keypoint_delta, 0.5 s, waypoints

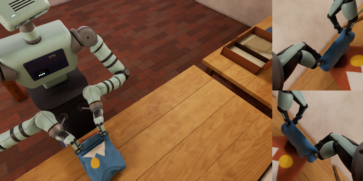R -257 791 289, 42 85 -31, 68 -52 -51, 1, tips 12 27 104, 18 41 105, 2 42 107. L -161 790 365, 21 85 -49, -34 53 78, 2, tips 12 -29 104, 18 -43 106, 4 -44 107. Base. Camera 1713, 0 78 62, 100 0 0

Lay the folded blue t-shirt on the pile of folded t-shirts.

R470547533516487485509489490t505534483i496477487m502486491 L474547535507487479504490488t505467484i497524487m500514492 B500500500
